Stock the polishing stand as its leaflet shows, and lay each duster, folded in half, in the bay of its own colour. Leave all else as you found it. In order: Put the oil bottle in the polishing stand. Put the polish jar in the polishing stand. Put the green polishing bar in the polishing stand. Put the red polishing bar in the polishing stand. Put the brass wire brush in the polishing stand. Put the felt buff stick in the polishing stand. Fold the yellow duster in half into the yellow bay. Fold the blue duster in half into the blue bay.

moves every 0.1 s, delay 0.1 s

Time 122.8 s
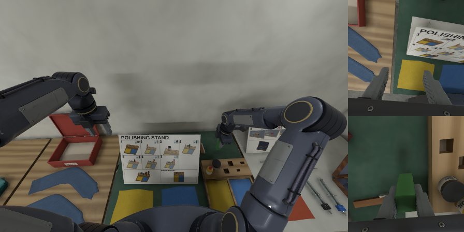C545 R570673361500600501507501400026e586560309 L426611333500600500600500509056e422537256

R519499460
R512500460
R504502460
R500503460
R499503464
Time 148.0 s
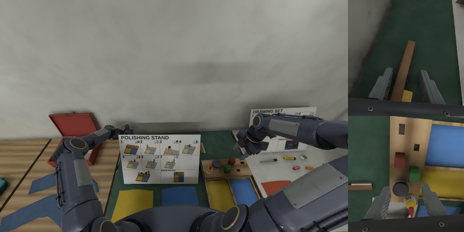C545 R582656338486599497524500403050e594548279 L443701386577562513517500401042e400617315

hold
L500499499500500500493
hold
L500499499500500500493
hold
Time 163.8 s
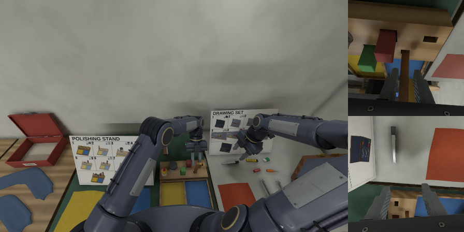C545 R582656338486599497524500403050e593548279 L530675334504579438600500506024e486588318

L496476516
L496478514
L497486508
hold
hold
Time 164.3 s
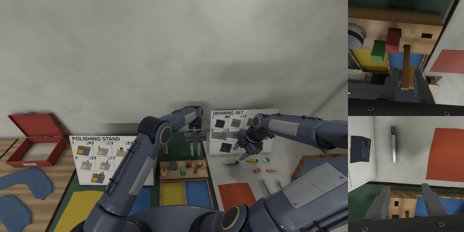C545 R582656338486599497524500403050e593548279 L529666341504579438600500507024e484588319

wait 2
L489488499503499500509
L479476499506499500500
L474470501508499500500
L474472502508499500500
L475472503508499500500
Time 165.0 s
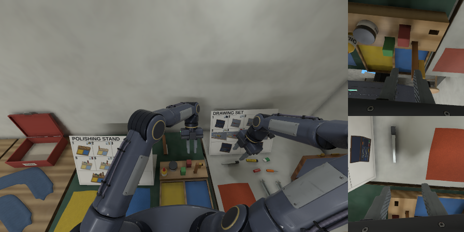C545 R582656338486599497524500403050e593548279 L521656341505584445600500508024e476572314

L474471501508499501500
L471473495508499501500
L468479490508500501500
L465482488509500501500
L464482488510500501500
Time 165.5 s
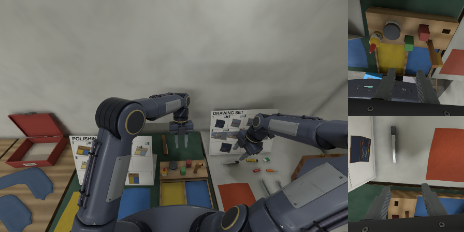C545 R582656338486599497524500403050e593548280 L506643340504591459600500509033e464554302

L464481487510500501500
L465481487509500501500
L465480488509500500500
L465481489509500501500
L464481487509500501500
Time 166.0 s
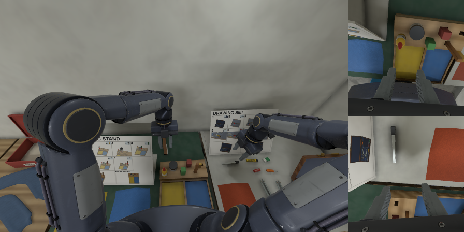C545 R582656338486599497524500403050e593548280 L489635334504597474600499510033e452542288

L464483486508501501500
L460489485508501501500
L457497484507500501500
L456501482506499501500
L456501480506500501500
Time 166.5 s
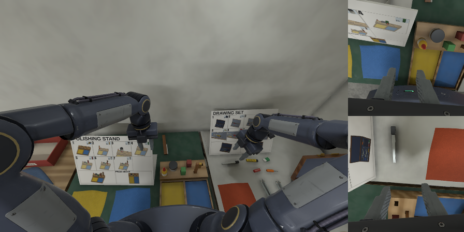C545 R582656338486599497524500403050e594548280 L466628325502600491600499509033e434535265

L454501480507500501500
L457501483506500500500
L474501490504500500500
L490500496
hold
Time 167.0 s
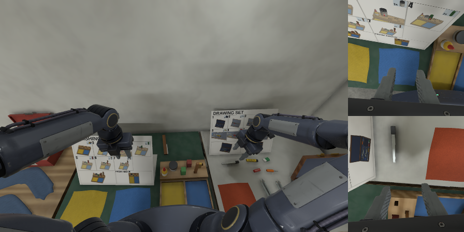C545 R582656338486599497524500403050e594548280 L448629318501600501600499509033e424536251

hold
hold
hold
R488494506503496498494
R476490514506491496500
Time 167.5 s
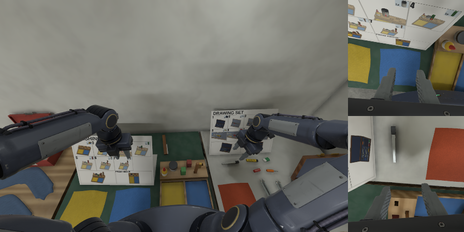C545 R580655339487599498526502404050e593548280 L448629318501600500600499509033e424536251

R470490518507489495500
R471492517507489495504
R471492517507489496500
R471491517507489496500
R471491518508489495500
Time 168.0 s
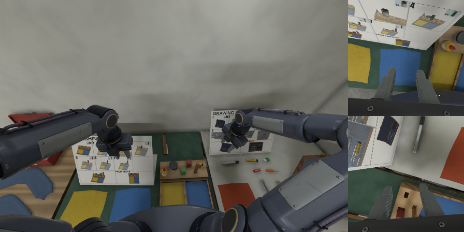C545 R566651348494600508544510411044e590547283 L448629318501600500600499509033e424536251

R471491517508490495500
R470490517507490496500
R472490517507489496500
R472491518507489496500
R472493518508489495500
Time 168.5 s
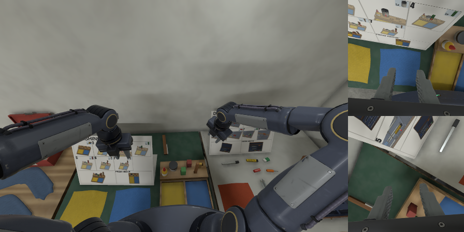C545 R549646358500598522564517425044e585547290 L448629318501600500600499509033e424536251

R472498516508489495500
R473504514508489495500
R473507513508489495500
R472507513508488495500
R472507513508488495500
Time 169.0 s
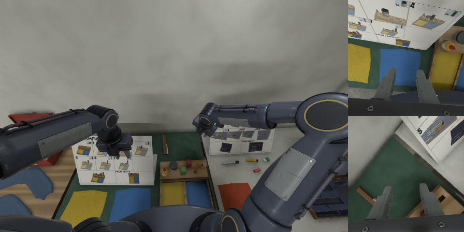C545 R534648367502593536580520443044e578549300 L448629318501600500600499509033e424536251

R473507513508489496500
R473507513508488496500
R473507513508488495500
R473506514508489495500
R472506515508488495500e483511519
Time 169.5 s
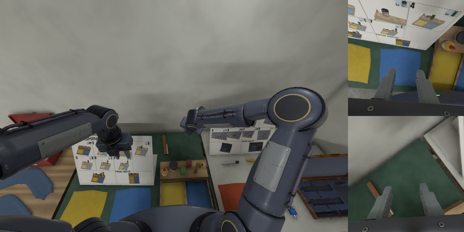C545 R519652374501587549591519464044e568553309 L448629318501600500600499509033e424536251

R472506514508488495500
R472506514508488495500
R472506514508488495500
R471507512508488495500
R472516509508489495500
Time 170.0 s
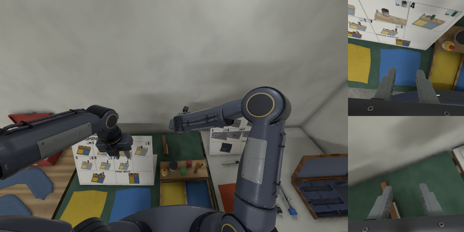C545 R505656381497580560598514486044e560557316 L448629318501600500600499509033e424536250

R472527505508488495500
R472531504509488495500
R472531504509488495500e478530522
R472531505508487495500
R474530505507488496500
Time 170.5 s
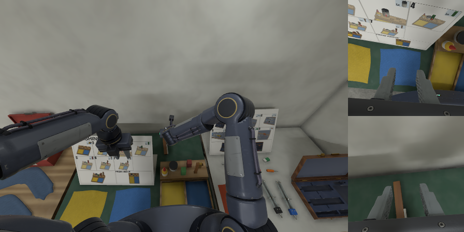C545 R488672385489570571599503512044e544572328 L448629317501600500600499509033e424536250

R482527502505493498500
R491526499
R496525499
R497524498500500500500
R498516498
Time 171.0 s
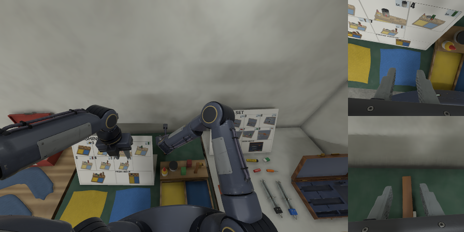C545 R482687385486567573598501519044e538585334 L448629317501600500600499509033e424536250

hold
hold
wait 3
R502500500
hold
hold
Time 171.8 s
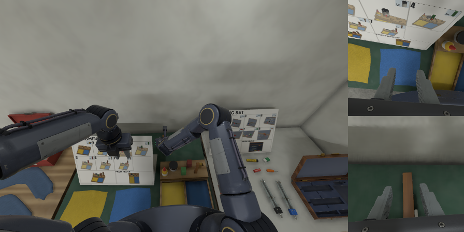C545 R483688385486567573598501519044e537587334 L448629317501600500600499509033e424536250

hold
R501515499
R501529500501500500500
R501529500
R501519499
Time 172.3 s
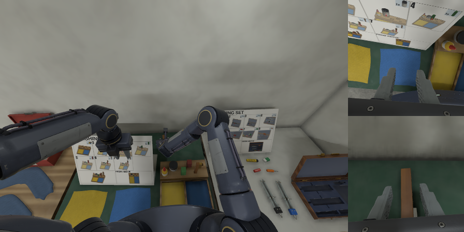C545 R483695386486567573598501518044e536592336 L448629317501600500600499509033e424536250

R501509499e501511503
R501503499e502506502
hold
hold
hold
